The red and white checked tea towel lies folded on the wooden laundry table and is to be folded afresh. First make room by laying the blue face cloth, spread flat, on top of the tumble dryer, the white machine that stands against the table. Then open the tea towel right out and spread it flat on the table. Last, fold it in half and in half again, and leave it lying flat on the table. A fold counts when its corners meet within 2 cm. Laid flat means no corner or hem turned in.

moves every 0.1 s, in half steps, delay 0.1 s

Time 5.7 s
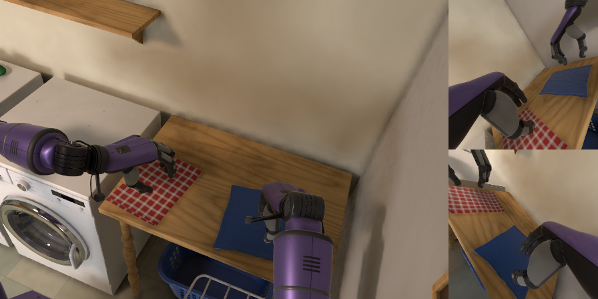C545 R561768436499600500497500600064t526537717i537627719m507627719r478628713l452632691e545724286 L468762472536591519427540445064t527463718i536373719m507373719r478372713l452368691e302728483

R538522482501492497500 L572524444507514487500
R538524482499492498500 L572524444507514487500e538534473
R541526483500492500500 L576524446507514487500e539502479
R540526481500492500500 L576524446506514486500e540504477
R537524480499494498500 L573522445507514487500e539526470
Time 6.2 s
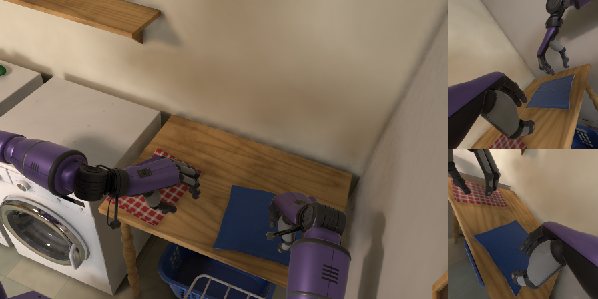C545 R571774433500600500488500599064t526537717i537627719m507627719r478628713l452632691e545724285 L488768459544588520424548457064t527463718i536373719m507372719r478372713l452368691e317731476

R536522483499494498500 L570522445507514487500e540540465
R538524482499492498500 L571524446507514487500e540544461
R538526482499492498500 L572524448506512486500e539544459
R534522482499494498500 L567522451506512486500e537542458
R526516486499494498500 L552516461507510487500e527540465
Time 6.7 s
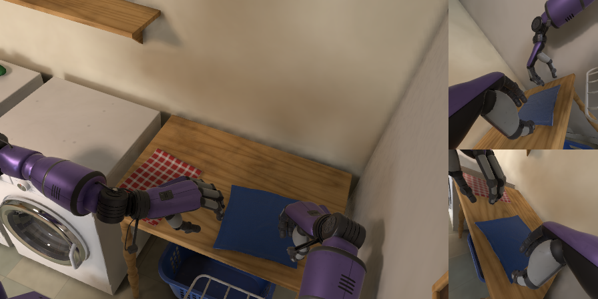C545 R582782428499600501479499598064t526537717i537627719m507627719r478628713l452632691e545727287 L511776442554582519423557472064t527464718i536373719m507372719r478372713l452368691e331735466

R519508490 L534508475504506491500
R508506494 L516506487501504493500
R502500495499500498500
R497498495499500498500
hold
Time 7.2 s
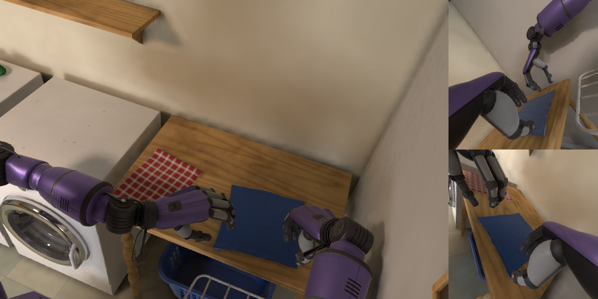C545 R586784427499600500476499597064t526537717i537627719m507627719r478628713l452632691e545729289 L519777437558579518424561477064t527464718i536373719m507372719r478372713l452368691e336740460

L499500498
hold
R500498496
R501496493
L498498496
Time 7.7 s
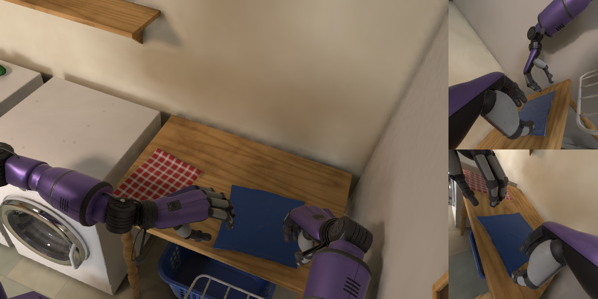C545 R586784427500600500476500597064t526537717i537627719m507627719r478628713l452632691e545729289 L519777437559579518425562477064t527464718i536373719m507372719r478372713l452368691e336741460

hold
hold
R498500496 L500498500
R497504499 L504502500
R496510505 L509508500
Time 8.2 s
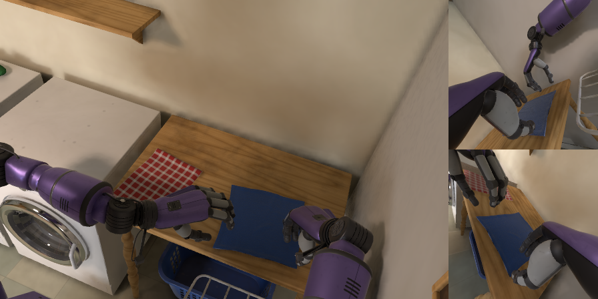C545 R586784427500600500476500597064t526537717i537627719m507627719r478628713l452632691e545729289 L519777437559579518425562477064t527464718i536373719m507372719r478372713l452368691e336741460

R494520510 L517520502
R493528513 L525526505
R492532515 L526530507e519516476
R491532516 L525528505e518516474
R491528514 L520526503e515522476
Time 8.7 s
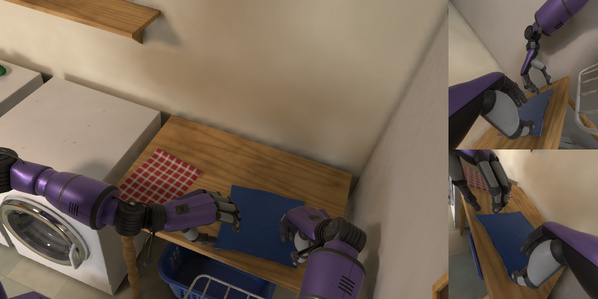C545 R585791431500600500476500597064t526537717i537627719m507627719r478628713l452632691e544733292 L525785439558580518424561477064t527464718i536373719m507372719r478372713l452368691e340742456

R495522507 L513522502
R498520501 L504520500
R501516497 L499514498
R498510496 L496510497
R498504496 L497506499
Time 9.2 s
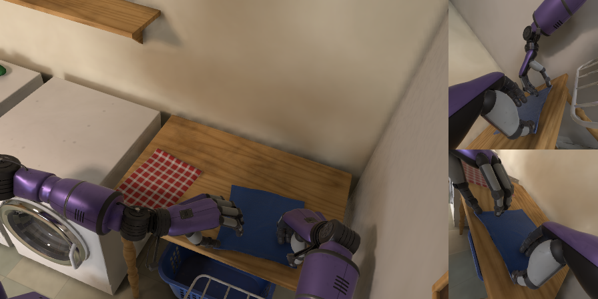C545 R584797433500600500476500597064t526536717i537626719m507627719r478628713l452632691e544736294 L528791439559579518424561477064t527463718i536373719m507372719r478372713l452368691e342746452

Ri500501500m500501500 L499504498t500501500
R500504496
hold
L500502500t500503501
R498504496t500500501
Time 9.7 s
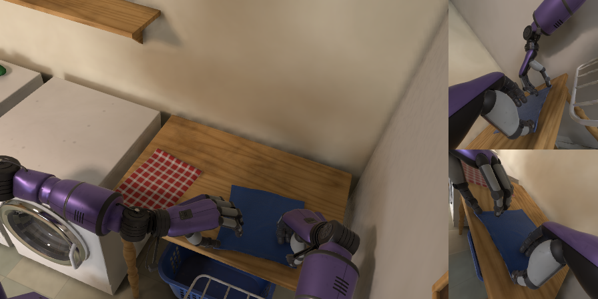C545 R584797433500600500476500597064t526536717i537627719m507627719r478628713l452632691e544736293 L528791439559579518424561477062t526461717i536373719m507372719r478372713l452368691e341747452

R494504497 L496502502501500502500
R487504500t500501501m500501501 L489504506500500504500t499504500
R475504504 L480504509498500508500t499505500
R464504508i501501500e498514526 L473504512495500512500t499507501
R458506511 L467504515495500516500
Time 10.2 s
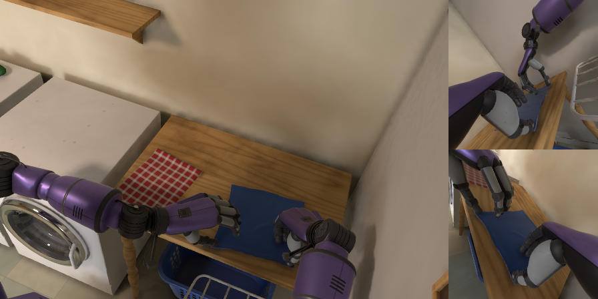C545 R580797434500600500476500597064t525536718i537627719m507627719r478628713l452632691e544736293 L524792441555582517422558476061t527460717i536373719m507372719r478372713l452368691e340745454

R456506510t502501499 L466504516496500518500t498508501
R456506510m500501500 L466506516495502521500t498509501
R456506510 L466508516493502522500e499470514
R456504510i500501501 L466508518494500523500t498511501e500474509
R454504511t501499500 L466510516494500523500
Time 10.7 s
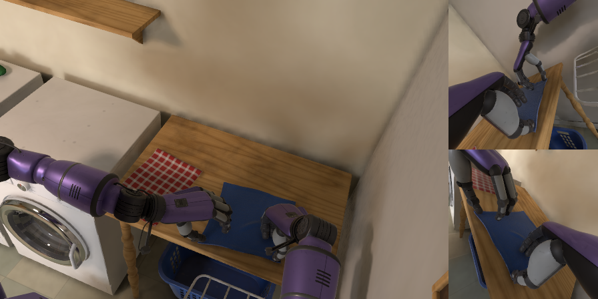C545 R570797438501600500477500597063t526537717i537627719m507627719r478628713l452632691e544735291 L515793444542590513414544473061t527460717i536373719m507372719r478372713l452368691e338734460

R456504512m500502500 L466510518494500523500t498512501
R458504511i499501500 L466512518493500526500
R458506511 L469514519494500528500t497512501
R460504510 L470514516494500528500t497512502
R462504509 L472514515493500526500t497512502
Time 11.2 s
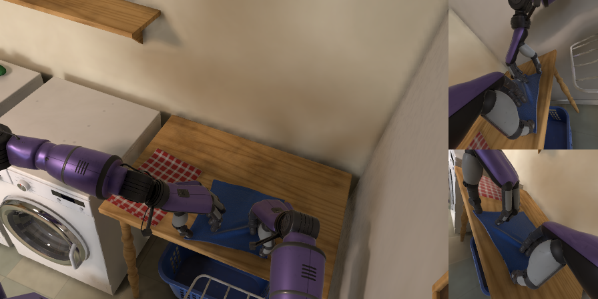C545 R557797442501600500477500597064t527537717i536627720m507628719r478628713l452632691e543736292 L505795449517598505406518471063t527462717i536373719m507372719r478372713l452368691e340722462

R465504507m501500501 L474514514494500523500e523488479
R475504504t499500501i501502500 L481512510497498515500t498510501
R485504501t499499501 L487510505499498507500
R491504500 L491508500502500504500
Rt499499500 Lt498507500
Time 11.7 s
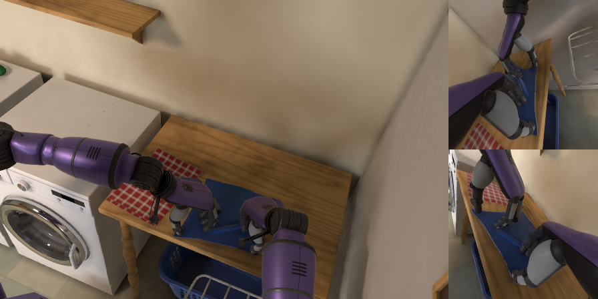C545 R551797444501600500476500597064t527538718i537628719m508627719r478628713l452632691e543737292 L499797451500600499404500471068t526467718i536373719m507373719r478372713l452368691e345717458

Rt498499500m499501500 L496506500t499501499r500502500l500503500
Ri501500500 Lt500494499i500501500r500505500l500505500
Rt498504500i500496500m499496500r500496500l500497500 L496506500t501488499i500504500m500502500
Rt499505500i500495500m500495500r500495500l500496500 Lt502481497i500508499m500504499
Rt500506500i499495500m500495500r500495500l500496500 Lt502476495i500512498m500506499r500501500l500502500
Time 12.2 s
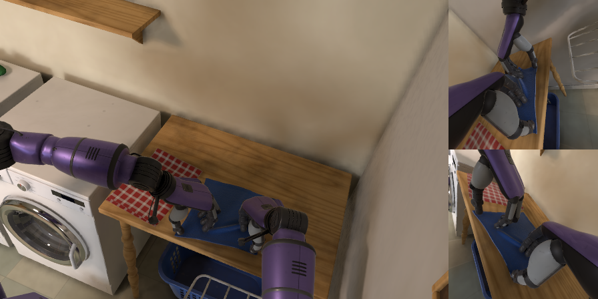C545 R550797444500600500476500597061t526539718i537626719m507625719r478626713l452630691e543737293 L498797451500600500404500471059t526460717i536375719m507373719r478377713l452373691e344717458

Rt500505500i500495500m500495500r500495500l500496500 Lt501480496i500512498m500507499r500503500l500503500
Rt500505500i500495500m500495500r500495500l500495500 Lt500488497i500510498m500507499r500504500l500504500
Rt500505500i500495500m500495500r500495500l500495500 Lt500493499i500509499m500506500r500505500l500505500
Rt500506500i500494500m500495500r500495500l500495500 Lt500495500i500508499m500506500r500505500l500505500
Rt500506500i500494500m500495500r500495500l500495500 Lt500495500i500507500m500506500r500505500l500505500
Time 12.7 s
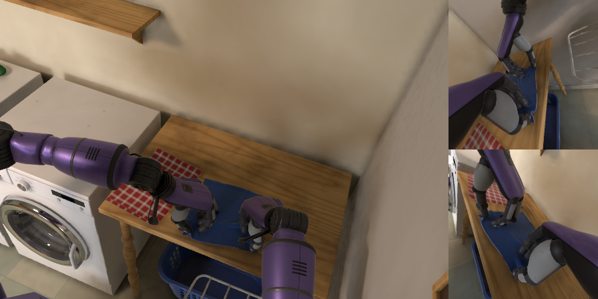C545 R550797444500600500476500597047t526545718i537619720m507617719r478618713l452623691e543737293 L499798452500600500404501471024t528435712i537388717m507382718r478382713l452379691e344717458

Rt500506500i499494500m500495500r500495500l500494500 Lt500495499i500507499m500507499r500505500l500505500
Rt500506499i499493499m500495500r500495500l500494500 Lt500495499i499507499m500507499r500505500l500505500
Rt500506499i499492499m500495500r500495500l500494500 Lt500495499i499507499m500507499r500504500l500505500
Rt500506500m500495500r500495500l500494500 Lr500504500l500504500
Ri500494500m500495500r500495500l500494500 Lt500496500i500505499m500505500r500504500l500504500
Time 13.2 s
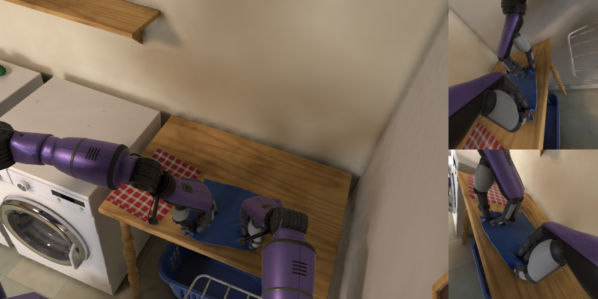C545 R550797444500600500476500597032t526553718i537612720m507610719r478610713l452614691e543737293 L498798452500600500404500471009t528428712i536395717m507389717r478389713l452386691e344717458

Rt500504500i500494500m500495500r500495500l500494500 Li500506499m500505500l500503500
Rt500506500i500494500m500495500r500495500l500494500 Lt500497499m500505499r500503500l500503500
Ri500493500m500495500r500495500l500494500 Lt500496499i500505499m500506499r500503500l500503500
Rt500506500i500493500m500495500r500495500l500494500 Lt500496499m500506499r500503500l500503500
Rt500506500i500492499m500495500r500495500l500494500 Li500505499
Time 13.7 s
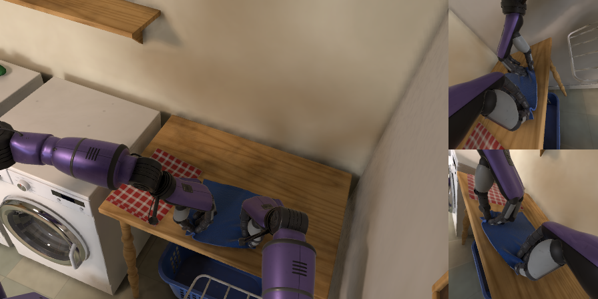C545 R550797444500600500476500597016t526561718i537604721m507602720r478601713l451603691e543737293 L498798452500600500404500471000t528424711i536400717m507394718r478395713l452392691e344717458

Rt500506500i499491499m500494500r500495500l500494500 Lt500496499i500506499m500504499r500502500l500502500
Rt500506500i499491499m500494500r500495500l500494500 Lt500495499m500504499r500502500l500502500
Rt500506499i500492499m500494499r500495500l501494500 Li500506498r500503500l500502500
Rt500507499i500492499m500494499r500495500 Lt500494499i500507498m500503500l500502500
Rt500503499i500497499m500494500r500495500 Li500508498m500503500r500502500l500502500
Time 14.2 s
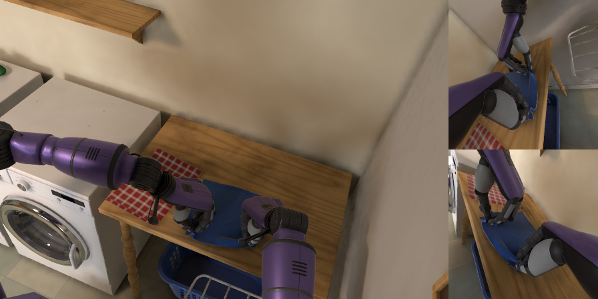C545 R550797444500600500476500597002t526566719i537595721m507594720r478593713l452593692e543737293 L498798452500600500404500471000t528422712i537401717m507399717r478399713l452395691e344717458

R502506495m500494500r500496500 Lt501494498r500502500l500502500
Rt500509498i499493498m500498499 Lt501493498i499509498m500503500r500503500l500503500
Rt501519494i499487496m500497497 Lm500503500
Rt503528491i498483494m500495496 Li499509497m500503499l500502500
Rt503530489i498482493m501493496 Lt501493498i499510497m500504499r500502500l500502500
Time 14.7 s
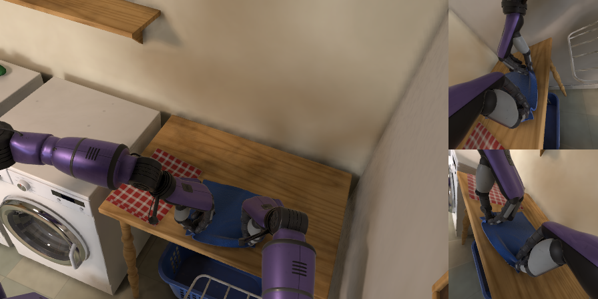C545 R550797444500600500476500597000t526567719i537594721m507592720r478588713l452592692e543737293 L498797451500600500404500471000t527420712i536402718m507402718r478402713l452399691e344717458

hold
Lt501492497
Li500511496m500504499r500502500l500502500
Lt502491497
hold
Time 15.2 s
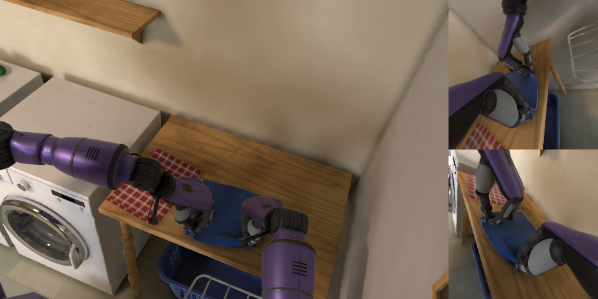C545 R550797444500600500476500597000t526568718i537593721m507592719r478588713l452592692e543737293 L498797451500600500404500471000t527420712i537403719m507404718r478405713l451402691e344717458

Li499511496
Li499512496
hold
hold
Lm501504499r500501500l500501500
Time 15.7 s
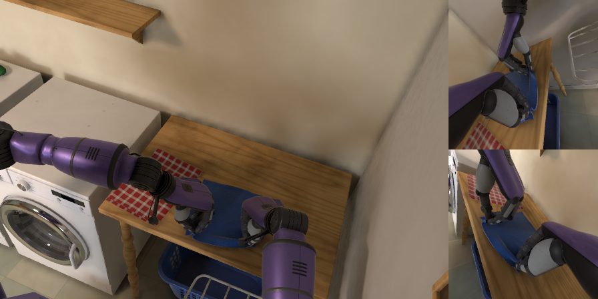C545 R550797444500600500476500597000t526568718i537593721m507592720r478588713l452592692e543737293 L498797452500600500404500471000t527420713i537403719m507404718r478406713l452402691e344717458

hold
R501502497 L497500499t501490497
R500490500 L495488503500500500500
R498472505503500501500 L492470506501500497500t501490496i499512496
R493444513507500501500 L488444516502500495500t501489496i499513496m500504498r500501500l500501500
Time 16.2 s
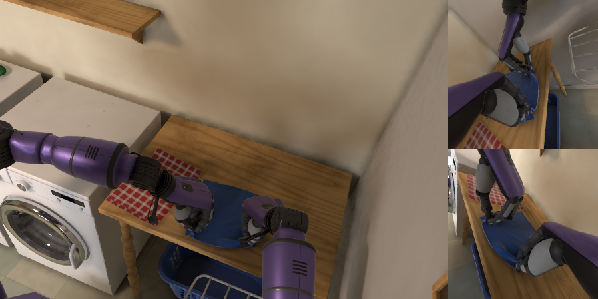C545 R550797444500600500476500597000t526568718i537593721m507592720r478588713l452592692e543737293 L498797452500600500404501471000t527420713i537403719m508405718r478407713l452403691e344716459

R489424517510500502500 L485424519502500492500e480476522
R487414518510500502500e502502542 L484416522502500492500e476472524
R486416521510500502500 L485416524501502493500m500504498e479474520
R487416523510500502500t503528490 L486416525501502493500i499513495r500501500
R486418521509500504500 L485414524501500493500
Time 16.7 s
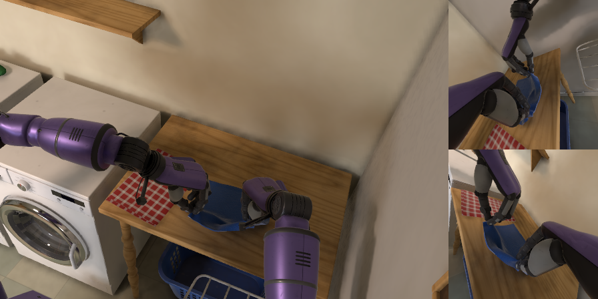C545 R547777451498600508476492597000t526568718i537594721m507592720r478588713l452592692e544734295 L495777458509600503405510471000t527420714i537403719m507406717r479408713l452404691e335707467

R488418520511500503500 L486418521502500495500e482478512
R491428516510500502500 L488428520502500495500l500501500e487458509
R492448511507500501500 L493446513t499512504i499501500m500496502e490456503
R495470507 L495466507499500498500t499507504i499505500m500500502r500503500l500504500e500478500
R499488503 L498484501m500501502r500499500l500499500
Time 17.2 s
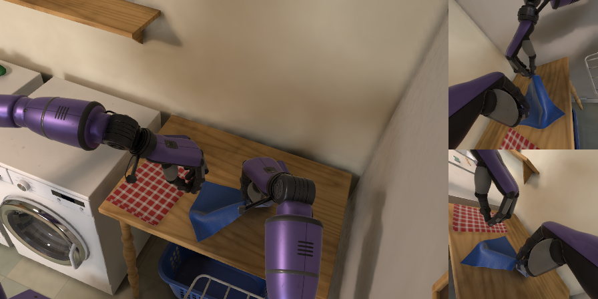C545 R544756457497599516476483596000t526568718i537594721m507592720r478588713l452592692e545733301 L492757465516599505406517471000t526425715i537404719m507406718r479409713l451405691e328695472

R500498500501500502500 Lt501502501i500502500m500499501
Lt502491497i500506498m500502499
Lt502481493i499511496m500505498
R500498496 Lt502478492i499513495m500506497
Lt502487496i499509497m500502499
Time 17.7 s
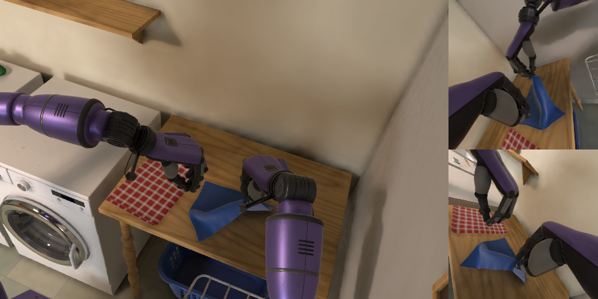C545 R544755457496599516476483596000t526568718i537594721m507592720r478588713l452592692e545733302 L492756465517599505406517471000t526425716i537407720m507410718r479408713l451404691e327693472

Lt501495498i500505498m500499500
R496498497 Lt500502500i500501499m500498501
hold
Li500501500
hold
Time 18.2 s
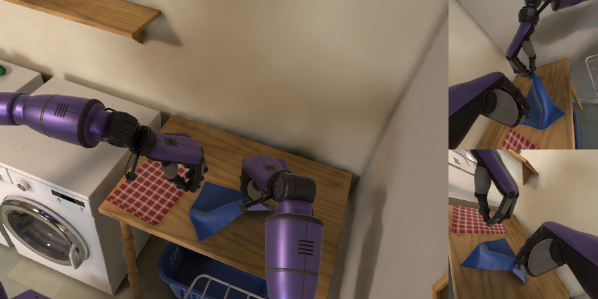C545 R544755457496599516476483596000t526568718i537594721m507592720r478588713l452592692e545733302 L492756465516599505406517471000t525427717i537407719m507408718r479408713l451404691e327693472

Lt501498499i500502499
Lt502489496i499507497m500502499
Lt502482493i499510496m500504498
Lt501490497i499506498m500502499
Lt501498500i500503500m500499501
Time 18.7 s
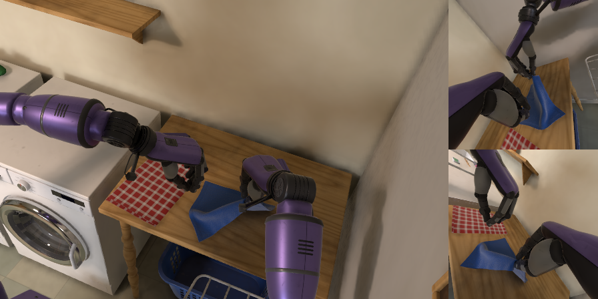C545 R544755457496599516476483596000t526568718i537594721m507592720r478588713l452592692e545733302 L493756465516599505406517471000t525424715i537407719m507409718r479408713l451404691e327693472

Lt501502501i500501500m500498501
Li500501500
hold
hold
hold
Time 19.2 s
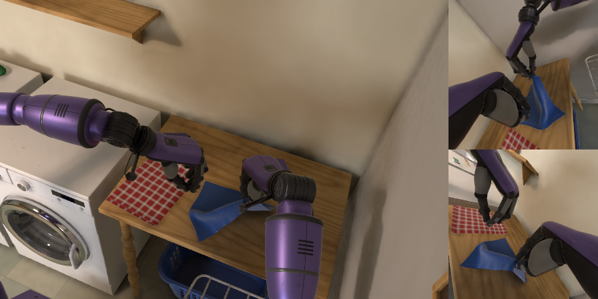C545 R544755457496599516476483596000t526568718i537594721m507592720r478588713l452592692e545733302 L493756465516599505406517471000t525427716i537407720m507408719r479408713l451404691e327693472

hold
hold
hold
Li500502499
Lt501499500
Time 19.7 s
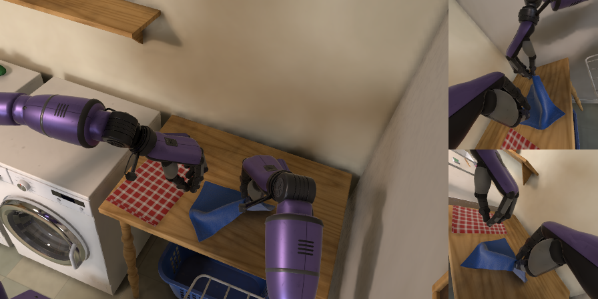C545 R544755457496599516476483596000t526568718i537594721m507592720r478588713l452592692e545733302 L492756465516599505406517471000t525427716i537407720m507407719r479408713l451404691e327693472

hold
hold
Li499502500
hold
Lt501498500
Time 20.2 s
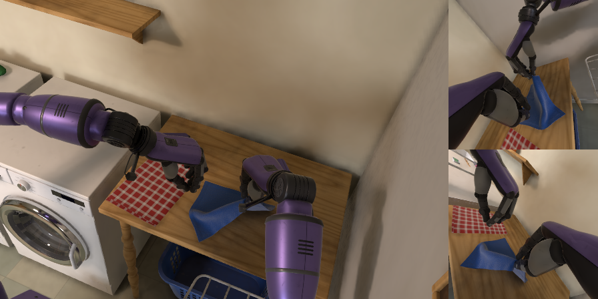C545 R544755457496599516476483596000t526568718i537594721m507592720r478588713l452592692e545733302 L492756465516599505406517471000t525427717i537407720m507407719r479408713l451404691e327693472

Li500502499
hold
hold
hold
hold
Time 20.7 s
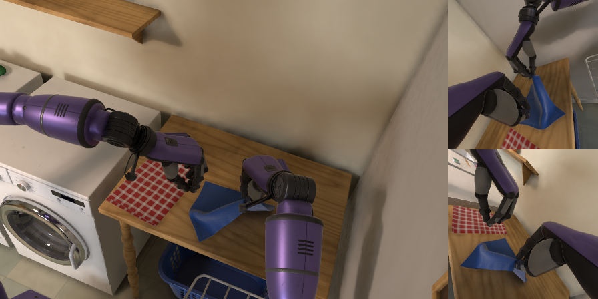C545 R544755457496599516476483596000t526568718i537594721m507592720r478588713l452592692e545733302 L492756465516599505406517471000t525427717i537407720m507407719r479408713l451404691e327693472

hold
hold
hold
hold
hold
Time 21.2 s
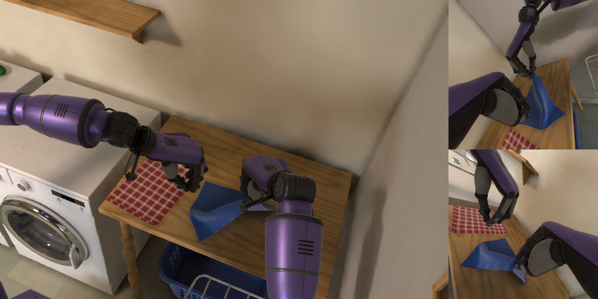C545 R544755457496599516476483596000t526568718i537594721m507592720r478588713l452592692e545733302 L493756465516599505406517471000t525427717i537407720m507407719r479408713l451404691e327693472

hold
hold
R506502494 L499502494
R511510492497500499500 L500508487t501506501i500495500m500493501r499493501l499493501
R523520488495500498500 L504518478t502516501i500483501m500486500r499477501l499484501
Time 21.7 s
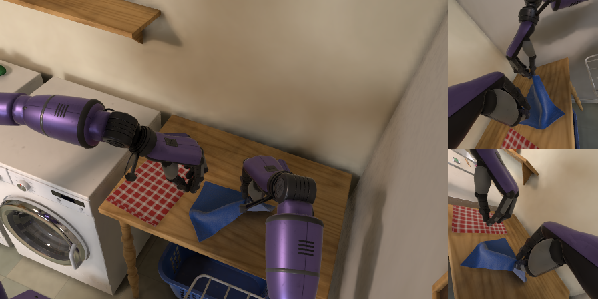C545 R545756457496599516476483596000t526568718i537594721m507592720r478588713l452592692e545733302 L492756464517599504406517471000t525427717i537407720m507407719r478407713l451404691e327694472

R531526486495500498500 L507526471t501532501i501471501m500469501r500471500l500468500
R534530484495500498500 L508530468t500529500i499479500m500475500r501481499l501475499
R534532482493500499500 L509530466t499520500i499483499m500484500r500486499l501483499
R531532481492502498500 L511530469502498499500t500507499i499492499m500494499
R527532483494502497500 L514534470503496496500m500497500r500495500e518530488
